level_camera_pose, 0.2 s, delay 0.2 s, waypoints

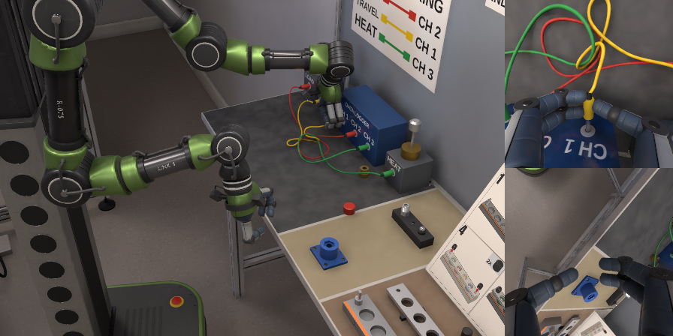R 7 918 1008, 38 87 30, 28 -42 86, 26, tips 0 -22 130, 12 21 130, -12 21 130. L 197 951 1451, 4 99 -13, -29 14 95, 7, tips 0 12 128, 12 -11 130, -12 -12 130. Base. Camera 989, -1 60 80, 100 2 0
R502730502538587530528458586026t500500500i500500500m500500500 L549738613504599487471514595007t500500500i500500500m500500500 B500500500

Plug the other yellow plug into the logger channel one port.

R502730502538588530528458587026 L550738613505599487469514594000t500493496i500507496m500507496
